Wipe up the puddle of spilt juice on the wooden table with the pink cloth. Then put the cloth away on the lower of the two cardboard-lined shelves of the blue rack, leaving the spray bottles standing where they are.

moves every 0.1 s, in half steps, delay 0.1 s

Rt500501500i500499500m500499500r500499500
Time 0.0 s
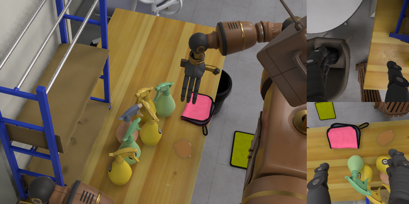C550 R555853568500600500474500404126t500425645i523574647m500574647r477574647e640779571 L436853414500600500526500597126t500576645i523426647m500426647r477426647e518808392

R504510503t500509500i500491500m500491500r500491500
R509524509500502500500t500512500i500488500m500488500r500488500
R514538517t500511500i500489500m500489500r500489500
R518548524500502500500t500504500i500501500m500501500r500501500
R522554527500504500500t500505501i500499500m500499500r500499500
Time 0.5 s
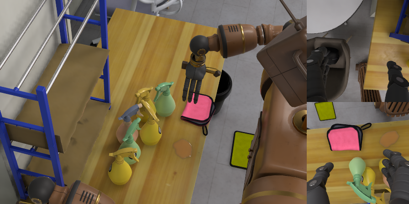C550 R558859570500600500473500404108t500436646i523562647m500562647r477562647e641781570 L435853414500600500526500597126t500576645i523426647m500426647r477426647e517808392

R524554526500504500500t500498499i500497499m500497499r500497499
R524556526500504500500t500501499i500497499m500497499r500497499 L502498499
R524560526502504499500t500501499i500501500m500501500r500501500
R524560526503504501500t500510501i500496501m500496501r500496501
R522554527501504502500t500502500i500499500m500499500r500499500
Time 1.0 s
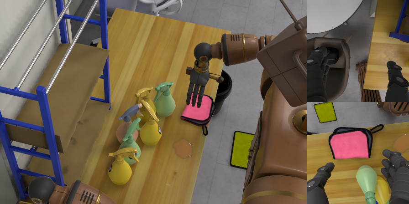C550 R564876578500600500469500405107t500437645i523562647m500562647r477562647e644791565 L436853414500600500526500597126t500576645i523426647m500426647r477426647e518808392

R520548523500504500500t500504501i500496500m500496500r500496500
R515542519t500510501i500493501m500493501r500493501
R509528511t500498499i500501500m500501500r500501500
R505510504
R500500500i500504499m500504499r500504499
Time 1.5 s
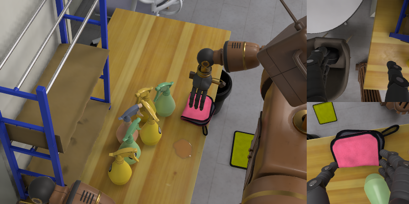C550 R568886583500600500467500406093t500445646i523556648m500556648r477556648e645799560 L436853414500600500526500597126t500576645i523426647m500426647r477426647e518808392

hold
hold
hold
R502518503
R500538504
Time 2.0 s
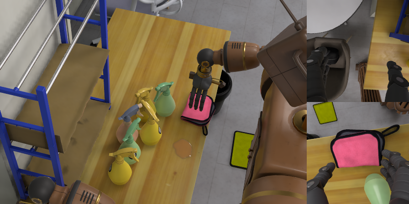C550 R568887583500600500467500406103t500439645i523559647m500559647r477559647e645800560 L436853414500600500526500597126t500576645i523426647m500426647r477426647e518808392

R501544502500502500500
R503540501
R502534499
R501528497
R502522499
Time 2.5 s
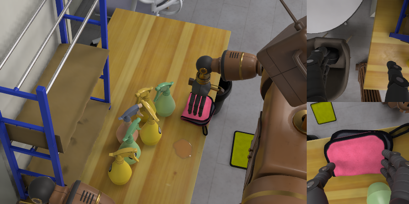C550 R568898583500600500466500406103t500439645i523559647m500559647r477559647e643810553 L436853414500600500526500597126t500576645i523426647m500426647r477426647e518808392

R500516500
R500510500
R500504500
hold
R500500500
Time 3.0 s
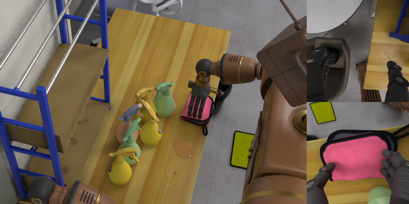C550 R568901583500600500466500406103t500439645i523559647m500559647r477559647e642813551 L436853414500600500526500597126t500576645i523426647m500426647r477426647e518808392

hold
hold
hold
hold
hold
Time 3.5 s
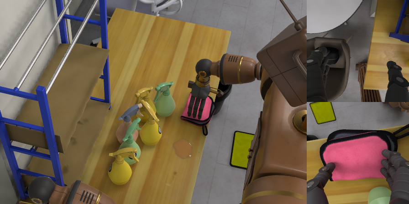C550 R568901583500600500466500406103t500439645i523559647m500559647r477559647e642813551 L436853414500600500526500597126t500576645i523426647m500426647r477426647e518808392

R500502500
R500506500
R500508500
R502506499
R502504499
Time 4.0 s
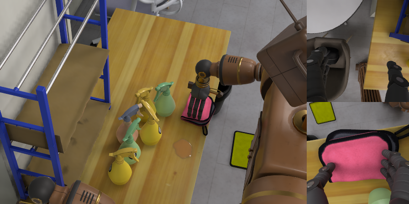C550 R568902584500600500466500406103t500439645i523560647m500560647r477560647e641814550 L436853414500600500526500597126t500576645i523426647m500426647r477426647e518808392

R502504499
hold
hold
Rt500499500
hold
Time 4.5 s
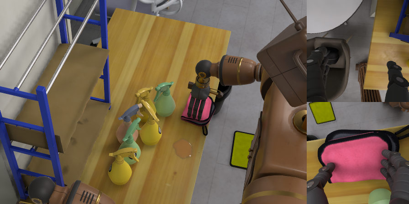C550 R568903583500600500466500406103t500439645i523559647m500559647r477559647e641815550 L436853414500600500526500597126t500576645i523426647m500426647r477426647e518808392

hold
hold
hold
hold
hold
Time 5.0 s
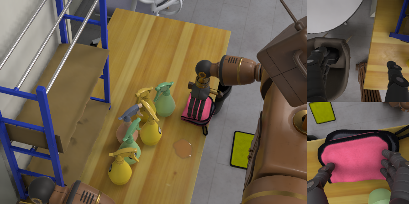C550 R568903583500600500466500406103t500439645i523559647m500559647r477559647e641815550 L436853414500600500526500597126t500576645i523426647m500426647r477426647e518808392

hold
hold
hold
hold
Rm500501500
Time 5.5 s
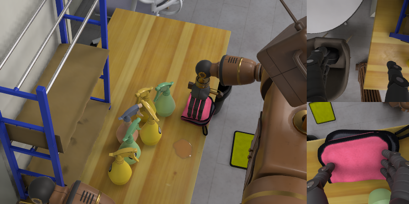C550 R568903583500600500466500406103t500439645i523559647m500559647r477559647e641815550 L436853414500600500526500597126t500576645i523426647m500426647r477426647e518808392

Rt500506500i500495500m500495500r500495500
hold
Rt500505500i500495500m500495500r500495500
Ri500494500m500494500r500494500
Rt500503500i500494500m500494500r500494500
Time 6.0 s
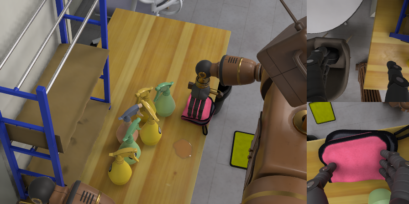C550 R568903583500600500466500406096t500443645i523556646m500556646r477556646e641815550 L436853414500600500526500597126t500576645i523426647m500426647r477426647e518808392

hold
Rt500504500
R501502502
R501502502t500509500i500494500m500494500r500494500
Rt500511500
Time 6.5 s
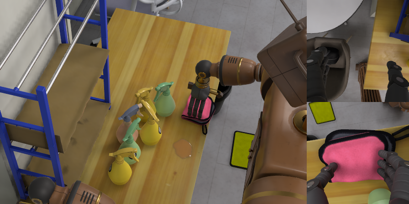C550 R568903583500600500466500406089t500445644i523552646m500551646r477552646e641815550 L436853414500600500526500597126t500576645i523426647m500426647r477426647e518808392

Rt500511500i500494500m500494500r500494500
Ri500494501m500494501r500494501
Ri500494501m500494501r500494501
Rt500499500
Rt500500501i500496500r500496500
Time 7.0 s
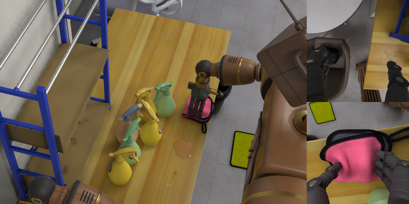C550 R568903583500600500466500406071t500455645i523544647m500544647r477544647e641815550 L436853414500600500526500596126t500576645i523426647m500426647r477426647e518808392

Ri500500499m500500499r500500499
Rt500508500i500497500m500497500r500497500
Rt500516498i500493499m500492499r500493499
Rt500521497i500490500m500489500r500490500
Rt500516497i500490499m500490499r500490499
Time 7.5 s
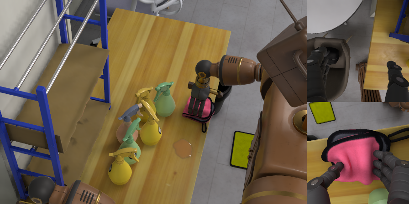C550 R568903583500600500466500406060t500462645i523540646m500540646r477540646e641815550 L436853414500600500526500596126t500576645i523426647m500426647r477426647e518808392

Rt500509499i500492500m500492500r500492500
Rt500503500i500493500m500494500r500493500
Rt500500501
Rt500499501m500497500
Rt500498501
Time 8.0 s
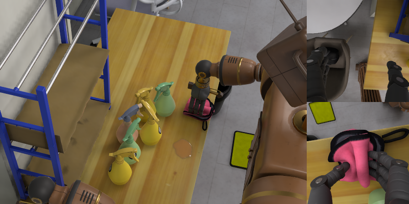C550 R568903583500600500466500406039t500473643i523530646m500530646r477530646e641815550 L436853414500600500526500596126t500576645i523426647m500426647r477426647e518808392

Rt500499501m500498500
Rt500498501
Rt500498501m500500501r500500501
Rt500497501i500500501
hold
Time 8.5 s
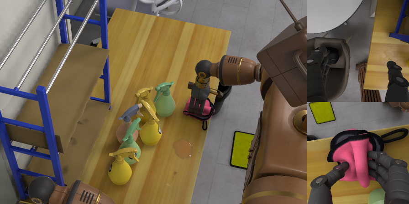C550 R568903583500600500466500406040t500471644i523529646m500529646r477529646e641815550 L436853414500600500526500596126t500576645i523426647m500426647r477426647e518808392

hold
Rt500498500i500499500
Rt500504500i500495500m500495500r500495500
Rt500508500i500492500m500492500r500492500
Rt500509498i500495499m500495499r500495499
